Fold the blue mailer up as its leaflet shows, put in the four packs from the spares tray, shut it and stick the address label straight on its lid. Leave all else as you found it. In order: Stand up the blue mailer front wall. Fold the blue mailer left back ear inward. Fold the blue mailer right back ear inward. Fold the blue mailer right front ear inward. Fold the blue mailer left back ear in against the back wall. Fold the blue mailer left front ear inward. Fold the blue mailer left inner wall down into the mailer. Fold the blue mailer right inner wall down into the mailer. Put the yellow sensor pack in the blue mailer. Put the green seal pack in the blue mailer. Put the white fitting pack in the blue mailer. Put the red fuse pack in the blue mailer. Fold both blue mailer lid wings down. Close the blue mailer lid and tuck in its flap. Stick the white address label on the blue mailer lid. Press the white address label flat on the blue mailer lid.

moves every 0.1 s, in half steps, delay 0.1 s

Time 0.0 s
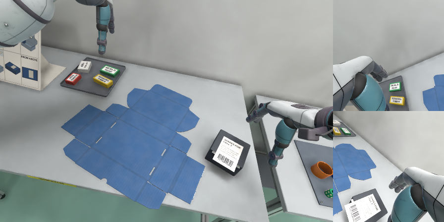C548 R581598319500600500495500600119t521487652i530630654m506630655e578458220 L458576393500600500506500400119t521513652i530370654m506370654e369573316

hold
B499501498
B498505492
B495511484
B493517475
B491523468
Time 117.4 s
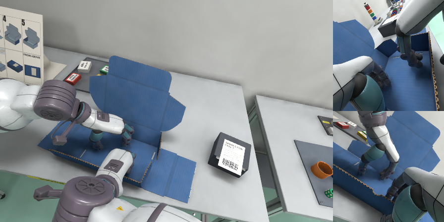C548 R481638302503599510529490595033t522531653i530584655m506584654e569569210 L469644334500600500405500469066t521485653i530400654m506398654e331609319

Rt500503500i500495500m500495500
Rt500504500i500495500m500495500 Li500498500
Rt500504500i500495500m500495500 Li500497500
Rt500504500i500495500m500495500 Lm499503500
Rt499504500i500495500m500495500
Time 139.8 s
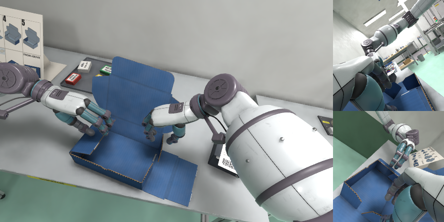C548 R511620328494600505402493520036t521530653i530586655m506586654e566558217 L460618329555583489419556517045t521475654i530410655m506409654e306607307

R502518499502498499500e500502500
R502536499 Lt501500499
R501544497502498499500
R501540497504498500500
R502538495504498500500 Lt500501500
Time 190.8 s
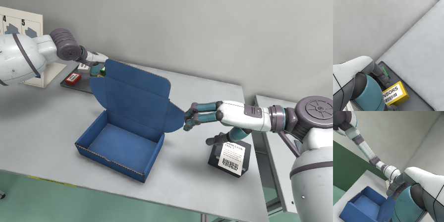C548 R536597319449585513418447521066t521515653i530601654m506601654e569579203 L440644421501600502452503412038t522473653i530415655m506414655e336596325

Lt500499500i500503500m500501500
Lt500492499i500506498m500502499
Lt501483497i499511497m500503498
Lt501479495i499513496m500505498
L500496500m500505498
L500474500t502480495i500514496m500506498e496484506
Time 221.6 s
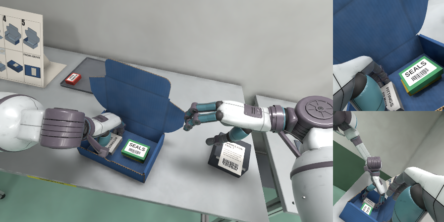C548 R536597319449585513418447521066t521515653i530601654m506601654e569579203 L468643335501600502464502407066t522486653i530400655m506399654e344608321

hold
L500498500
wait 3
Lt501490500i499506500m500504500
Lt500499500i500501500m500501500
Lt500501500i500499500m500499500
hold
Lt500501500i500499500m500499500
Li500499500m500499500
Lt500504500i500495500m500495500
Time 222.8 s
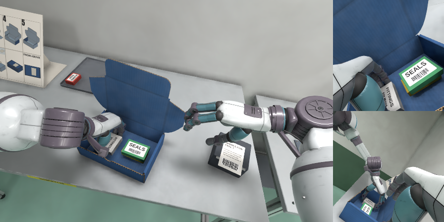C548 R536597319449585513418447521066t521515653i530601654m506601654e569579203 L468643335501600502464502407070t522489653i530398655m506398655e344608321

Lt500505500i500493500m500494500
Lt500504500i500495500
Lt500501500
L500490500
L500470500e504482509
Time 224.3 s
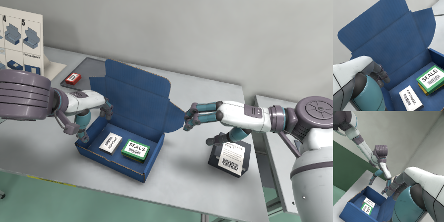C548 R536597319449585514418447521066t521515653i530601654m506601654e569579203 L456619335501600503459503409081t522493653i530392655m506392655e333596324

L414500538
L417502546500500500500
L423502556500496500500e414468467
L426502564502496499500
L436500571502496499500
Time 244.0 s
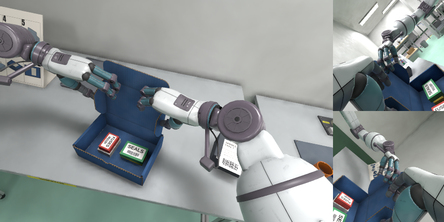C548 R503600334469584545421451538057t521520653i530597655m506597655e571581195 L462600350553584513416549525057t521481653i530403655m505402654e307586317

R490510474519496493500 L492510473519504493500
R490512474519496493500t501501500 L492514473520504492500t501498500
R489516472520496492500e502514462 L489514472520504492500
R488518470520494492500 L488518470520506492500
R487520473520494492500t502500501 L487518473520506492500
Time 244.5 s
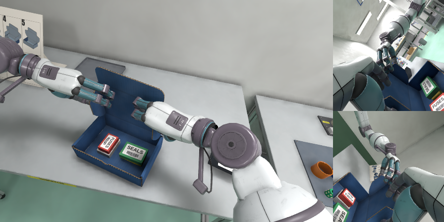C548 R501602327474577558417452527057t521520653i530597655m506597655e572585186 L460602343558577525420548536057t521480654i530403655m505402654e300588312

R489522477518496491500 L490520474519504493500e474502482
R492514486512498493500 L494514485511502496500t501499499
Lt501500499
hold
L502502499500500500500t502499500
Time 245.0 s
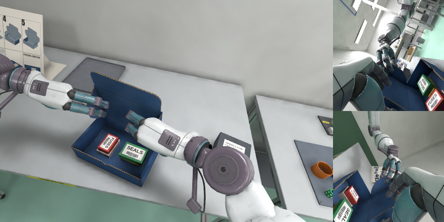C548 R499605323477571567413454518059t521518654i530597655m506597655e572588179 L458605339563570533424547545058t521481653i530403655m505402654e295588309

hold
R498502501
R502502499 L499500503500502500500
R514496499498494501500t501501499 L489496515498506501500t502499501
R530488499496488501500 L479492530497512503500t501499501
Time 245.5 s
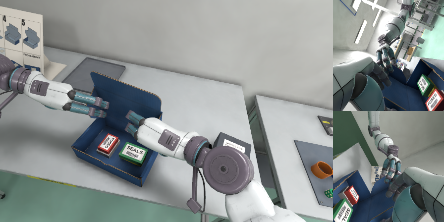C548 R499605322476571566413454518058t522519654i530597655m506597655e572589179 L457605339563570533424546545058t522481653i530403655m505402654e295589308

R540476514493482503500e496496534 L480482542493518505500
R542470529490478502500 L491472547491522506500
R527466536490482502500 L506466543491518504500
R509470533490488502500t499500500 L519472531491512506500t499501499
R492480518494494500500t499499500 L519482510495506504500
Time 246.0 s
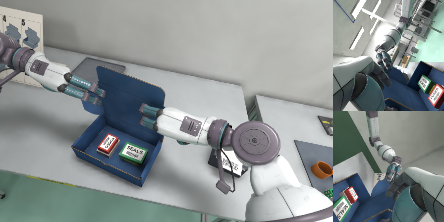C548 R506600326466574558412453508057t522520653i530597655m506597655e570588188 L454600347564574520430547553057t522480654i530403655m505402654e301591311

R482490503 L513490490
R481498497 L510498483
R485496500 L512498487
R490500502 L510500494
R493502503t500502501 L507500497
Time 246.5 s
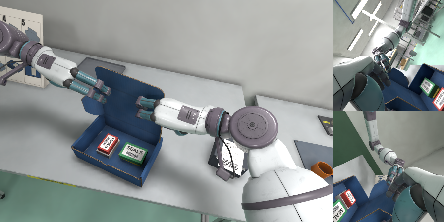C548 R503597328464576555412454507060t521517653i530597655m506597655e570587193 L458597346564575517430547554060t521483653i530403655m505402654e306591314

Rt500503501 Lt500497501
Lt500496501
Rt500503500 L502500499
Lt500495500
Rt500504500 Lt500495500
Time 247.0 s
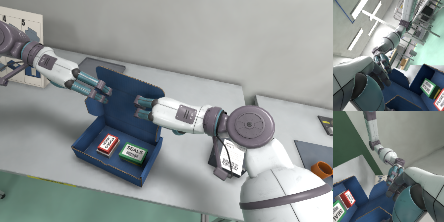C548 R503597328465576555412454507060t521517654i530597655m506597655e570587194 L459597346564575517430547554060t521484654i530403655m505402654e306591314

hold
Lt500495499
Rt500503499
R498500501 Lt500495499
R496500501 L504500499
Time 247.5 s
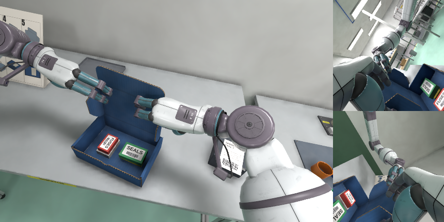C548 R503597329465576555412454507059t521518653i530597655m506597655e570587194 L459597346564575517430547554059t521482653i530403655m505402654e306591315

R494500500 L505500496
R491504493504500499500 L503502490504500499500e493496498
R490508485509500496500t500504500e505502479 L498506484509500496500
R490510480513500495500t501504500 L493508477512500493500
R487512479516498496500 L492512475514500492500
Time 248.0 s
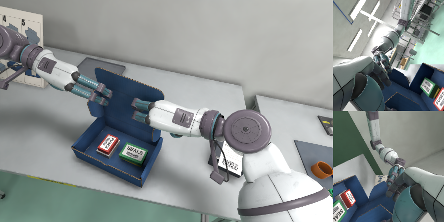C548 R501598327466574558411455505059t520518653i530597655m506597655e570587192 L459598344565574520431545556058t521481653i530403655m505402654e305591314

R489516478517498495500 L491514478517500493500
R489518478517500493500t502504500 L491516478517500493500
R489520478517500493500 L492518475516502492500
R489520477517500493500 L492520473518502491500
R489522477519500493500e500514463 L492522473519500493500t502497500
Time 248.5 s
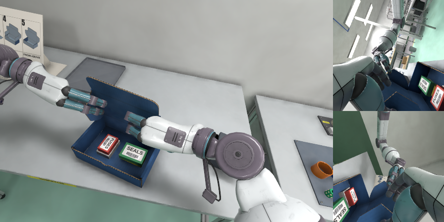C548 R499601322470566568408460499058t521519653i530597655m506597655e570591183 L457601339569566530433541562057t520480653i530403655m505402654e299592309

R491524478519500493500 L492520475519500493500t502498500e475502480
R495518487t502502500 L495514483t503498500
R498508494504498500500t502502500
Lt502498500
Lt502499500
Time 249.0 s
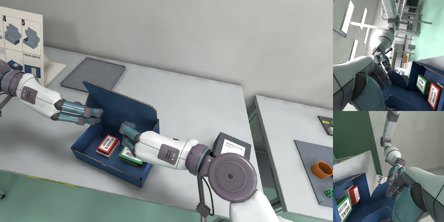C548 R497605318472560575407464494057t521520653i530597655m506597655e570593176 L456604335571560537435537566057t521480653i530403655m505402654e294593305

R501500502502500499500t502501500 L500502500502500499500
R499504496504500499500 L499506496504500499500
R497510488507500497500 L494510491507500495500t501500501
R497514482509500496500t501501500 L493512488509500494500
R497516482511500496500 L490514485511500496500
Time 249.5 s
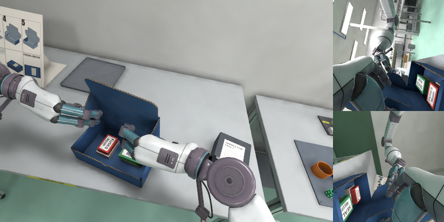C548 R497606317473558577406465493057t523520653i530597655m506597655e570594174 L455605334572557539435536568058t522481653i530403655m505402654e293594304

R495516483511500496500t500500501 L492516484511500496500
R495518483511500496500 L492518484511500496500
R496520484511500496500 L492520484511500496500
R495522487513500495500t500501499 L493520481513500495500t500499499
R494522485513500495500t499500499 L493522483513500495500
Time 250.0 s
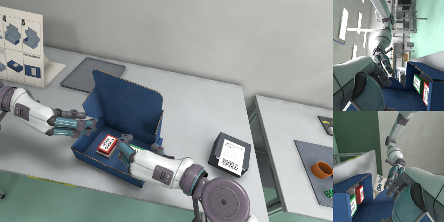C548 R496610313475551583405470490058t522519654i530597655m506597655e569597167 L453609330574550545437531571058t522481654i530403655m505402654e288595300

R496522484513500495500e495512476 L494520485513500495500t499500499
R495522487511500496500 L493520488513500495500t499501500e488508485
R494522490511500496500 L494522490511500496500
R496520491511500496500 L494520491509500496500
R497518493509500496500 L497518493509500496500
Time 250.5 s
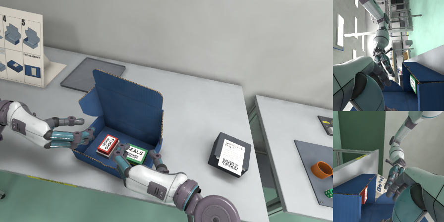C548 R495616309477541588404476487058t522519653i530597655m506597655e567602161 L451615327576541550438525574058t522481653i530403655m505402654e285598295

R498512494 L499512496
R499506498502500499500
hold
hold
hold
hold
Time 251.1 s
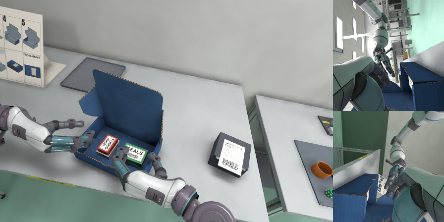C548 R495617309478540589404477486058t522519653i530597655m506597655e567604159 L451616326577539551438524575058t522481653i530403655m505402654e284600294

L499500498
R498498501 L499498498
hold
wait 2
R509494501493498503500i500499499 L493494503493502503500m500501500
R518488502483498505500m500499499 L484486508484504508500t500499500i500501500
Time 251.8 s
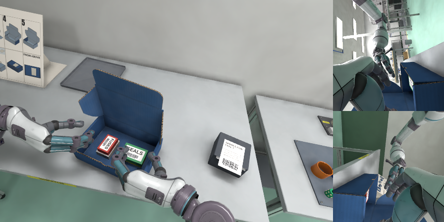C548 R494617309478540589404477486058t522519653i530597655m506597655e567604160 L451616326577539551438524575058t522481653i530403655m505402654e284599294

R526480505476498505500t500501500e517460521 L480480514479504513500t500497500i500502500
R526480505472498507500i500499500m500499500 L483480517476504516500t500499500i500501500m500501500
R527476509471498507500t500503500i500498500m500499500 L486482519474504517500t500497500i500502500e507466523
R527478509466496507500t500501500i500499500 L489482522472504517500t500493500i500504500m500502500
R526476511464496508500t500503500i500499500 L491480525471504518500t500499500i500501500m501500500
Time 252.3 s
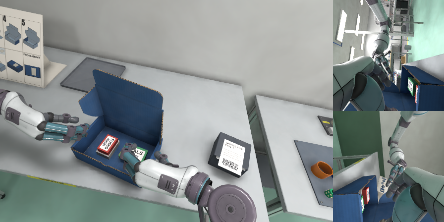C548 R500613309474556579405470490055t522520653i530595654m506596654e570596165 L447612328573555540438531572055t522479653i530404655m505404654e284593297

R525476514464496508500t500507500i500496500m500497500 L493480526469504519500t500497500i500503500m500502500
R523478515464496508500t500501500i499500500m501500500e507472551 L496480527469504521500t500502500i500499500
R523480515464498508500t500505500i500497500m500498500 L498480529468504521500t500501500i500501500m500501500
R521482515464498508500t500498500i500500501 L500482532469504521500m500501500
R516484518464496508500t499500500i500499500 L502484532469504519500t500499500i500502500
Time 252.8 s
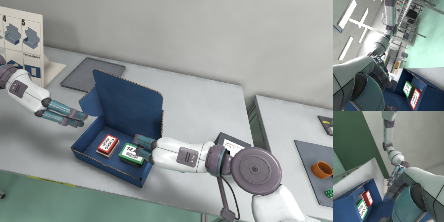C548 R506608311467575557408461498049t522524653i530593654m506594654e572589177 L444608334563575519434539565050t522477653i530407655m506406654e291590305

R513486523465496505500t500501500 L508486531471504520500t500498500i500501500
R510488530467494502500t500501500i500498500m500499500e493476574 L514486531474504521500t500493499i500504499m500502500e557492542
R507490538468494502500t500501500 L520488533477504522500t500498500i500501500m500502500
R505490541470496501500t500507499i500495500m500498500 L523492532478506520500t500497500i500503500m500501500
R503494540473496502500t500501500i500498500m500498500 L526496528479504517500t501490498i500507499m500503499
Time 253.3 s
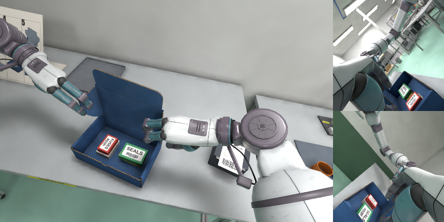C548 R509605317461587530410458506046t521525653i530591655m506592654e570584195 L446605342549587497429542557043t522473653i530410654m506408654e305589314

R501494534477496501500t500504500i500497500 L526496526484504515500t499500500i500501500m500502500
R499498520t500498500i500501500m500498500 L515498516491502510500t500497500i500502500m500502500
Lt499506501i500496501m500501501
Rt500498500 L499498498
R499498498
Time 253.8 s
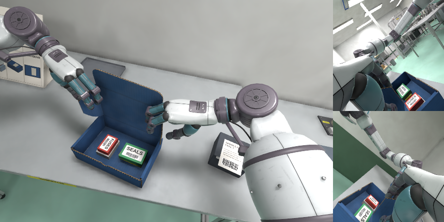C548 R509605323460590515410458510041t521528653i530589655m506589654e567582208 L450605346539590484427542554037t522470653i530413654m506410654e316589321

hold
hold
R501502502 L501502504
R501502502 L499502503
hold
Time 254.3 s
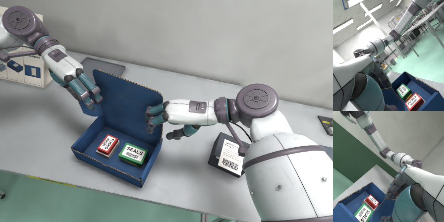C548 R509605323460590516410458510042t521527653i530589655m506589654e567582208 L450604346540590484427541554042t521473653i530411655m506411655e316589321

hold
L501500502
hold
Rt500503500i500496500m500497500 Lt500496500i500504500m500504500
Rt500504500i500495500m500496500 Lt500495500i500505500m500505500
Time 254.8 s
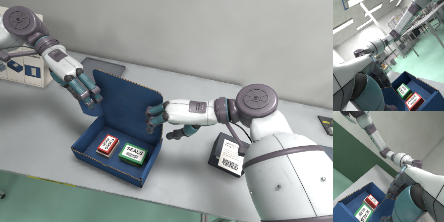C548 R510605324460590516410458510041t521528653i530588655m506589654e567582208 L450605347540590484427541554040t521473653i530412655m506412655e316589321

Rt500504500i500495500m500496500 Lt500495500i500505500m500505500
Rt500504500i500495500m500496500 Lt500496500i500505500m500505500
Ri500495500m500496500 Lt500497500i500505500m500505500
Rt500503500i500495500m500496500 Lt500497500i500506500m500505500
Rt500503500i500495500m500496500 Lt500496500i500506500m500505500
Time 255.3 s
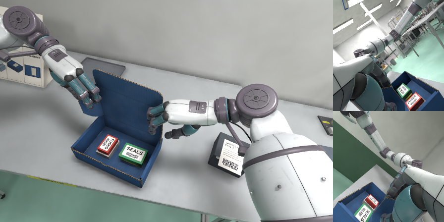C548 R509605323460590516410458510028t522533653i530581655m506582654e567582208 L450605347540590484427541554027t521467653i530419655m506419655e316589321

Rt500504500i500495500m500496500 Lt500496500i500506500m500505500
Rt500504500i500494500m500496500 Lt500496500i500506500m500505500
Rt500504500i500494500m500496500 Lt500496500i500506500m500505500
Rt500504500i500494500m500496500 Lt500496500i500506500m500505500
Rt500504500i500494500m500496500 Lt500496500i500506500m500505500
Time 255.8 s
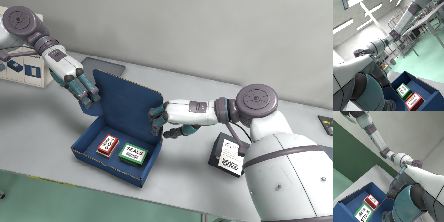C548 R509605323460590516410458510016t522538653i530572655m506576654e567582208 L450605347540590484427541554012t521461653i530429655m506427655e316589321

Rt499504500i500494500m500496500 Lt500496500i500506500m500505500
Rt499504500i500495499m500495500 Lt500496500m500506499
Rt500504500m500495500 Lt500495500m500501499
Rt500504500i500498500m500495500 Lt501488496i500510496m500504498
Rt500499500i500501500m500495500 Lt503474490i499518492m501508496
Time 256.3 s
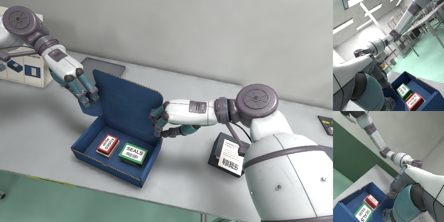C548 R510605323460590516410458510004t521543653i530565654m506570655e567582208 L450604347540591484427541554003t521457654i530434655m506432655e317589321

Rt501512496i500492497m500497498 Lt504465484i499524488m501513494
Rt503526490i499483492m501493495 Li499521489
Rt505537483i499478489m501489493 Lt505465484i500522489m501513493
R500500500499506503500t505534484 L503500497499496498500
R496498500499514503500t505534485e508496477 L506500493499486496500e479496491
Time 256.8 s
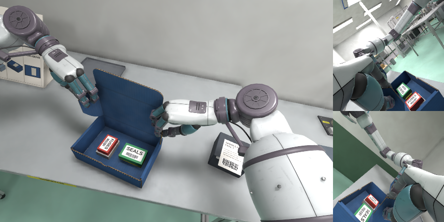C548 R509605324460590516410458512000t521547652i529563654m506568654e567582207 L450605347539591485426541553000t521454652i529438654m507433654e316589321

R491498499501520504500t505533485 L509500490498478494500
R487500499503526503500 L510502487498474494500
R484502498501528504500 L511502489498474494500
R485500500501524504500 L512500491498476494500
R488500503502516506500 L510500494498484494500
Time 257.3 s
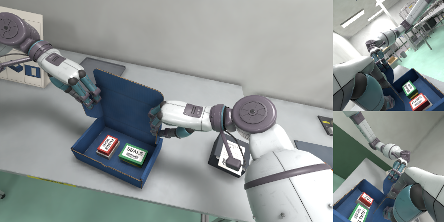C548 R507605324463590523414458529000t521547652i529564654m506567653e569582200 L453605345543590492418542538000t521454652i529437654m507434654e310588318

R493500503503508503500 L505500496500492496500
L502500499
Lm500511495
hold
R498500501501502504500 L504500499499498496500
R496500501501508504500 L506500498499492496500
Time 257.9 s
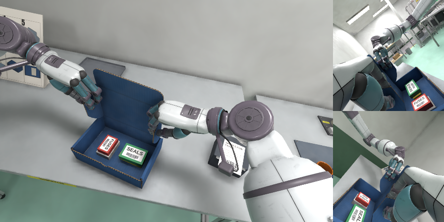C548 R506605324465590526416457534000t521547652i529564654m506567653e570582196 L453605345544590495416543533000t522454653i529437654m507435654e307587317

R492504497507508502500e506500478 L503504492504492494500
R489508489516504496500 L499510486512496491500e473500485
R489512483521500494500 L494514481519500488500
R491514482524500495500 L493516481523502487500
R492518484526498494500 L494520481521502487500
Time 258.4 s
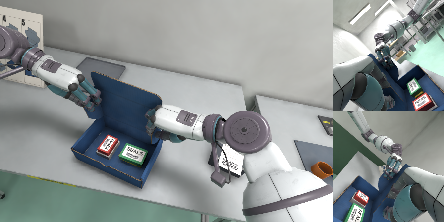C548 R505606323469588535417457534000t521547652i529564654m506566653e572582190 L453606343547588505415543532000t522454653i529437654m507435654e303586314

R492518486525498492500 L493522483521502487500
R492520486525498492500 L494524485521502487500
R492520486523498493500 L495524487523502487500
R494518490519498494500i500477489m500491496 L496520491517502489500
L500514496
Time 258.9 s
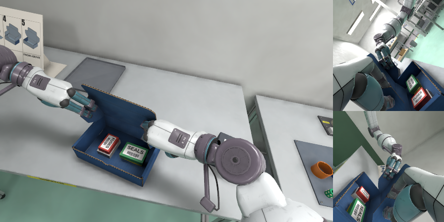C548 R503610319475581553413457525000t521547652i529564654m506566653e572586180 L452610339554581522419542541000t521454652i529437654m507435654e295587309

hold
L503506503
hold
hold
R497512497510498498500 L500514496508502493500
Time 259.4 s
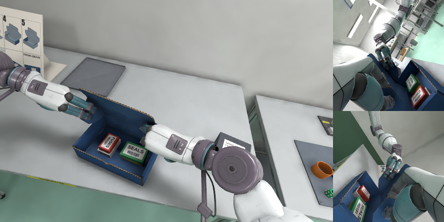C548 R503611318477579556413458523000t521547652i529564654m505566653e572587178 L451611338555579525420542543000t521454652i529437654m507435654e294587308

R494520491519498494500 L498522490517502489500
R493524488523498493500e496520467 L496526484522502489500e477506481
R494524490523498493500 L497526486522502489500
R495526493523498493500 L500528489521502487500t506466484
R495528493523498493500 L501530491521502487500
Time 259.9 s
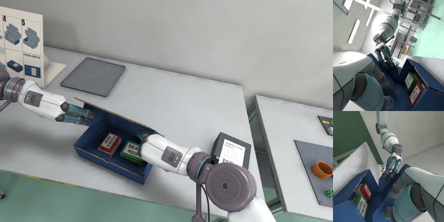C548 R502614316481572567410460517000t521547652i529564654m505566653e572590172 L451614336559572536422540549000t521454652i529437654m507435654e290588304

R496526495523498493500 L501530491522502489500
R496528495523498493500 L500530494522504489500
R498528494523498493500 L502530495522504489500
R499526496523498493500e487534477 L503530497520502490500
R497518499 L503520497512502493500
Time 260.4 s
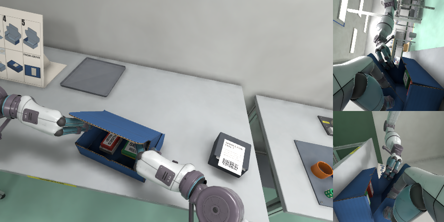C548 R502621315486556581407465509000t520547652i529564654m505567653e569599164 L450621335565556551426535557000t521454652i529437654m507435654e286592299

hold
R499502503501498502500
hold
hold
Rt504525490i500482492m501493497 Lt505474490i500517493m500508496
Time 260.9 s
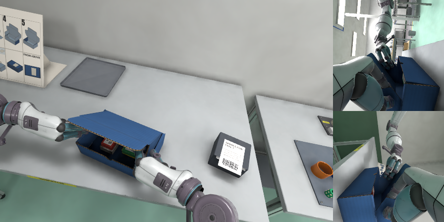C548 R502622315487553584406466507000t520547652i529564654m505567654e568600163 L450622335566553553426534559000t521454652i529437654m507434654e285593298

Rt501509498i500494498m501498499 Lt502491498i500506498m500503499
Rt500499500i499500500m500501500 Lt500501500i499500500m500499500
Ri499500500 L504504499499502498500i499500500
Ri500500499 Lt500500499i500500499
Rt500500499i500501500m500501500 Lt501500499i500500499m500499499
R501500502t500498500i500503500m500503500 Lt501502500i500497500m500497500
Rt501493500i500510500m500508500 Lt501506500i500490500m500491500
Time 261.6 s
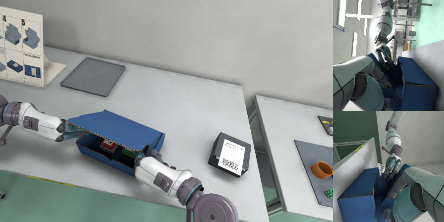C548 R502622315486553584407465507003t520544652i529567654m505568654e568600163 L450622335567553552427534559002t520457652i529435654m507433654e286594298

Rt501488501i501513500m500511500 Lt502510501i500486500m500489500
Rt502485500i501513500m501512500 Lt502514501i500486500m499488500
Rt502487501m501508501 Lt502513501
Rt501497501 Lt500504500
R499498496t500504500 L499498498t499497500i501498500
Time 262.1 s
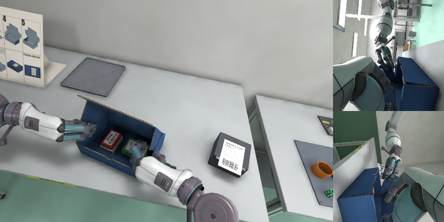C548 R502622315486553584407465506033t522528653i530582654m506582654e568600163 L450622335567553552427535559033t522472653i529419654m506418654e286594298

R494492481 L492492484t499494500m500499500
R492486464i500501500 L482486471t500497500e478470494
R496482452t500501500 L471482464t500498500
R503482447i500502501m500501500 L465482466i500499500m500499500
R520484447 L456484475
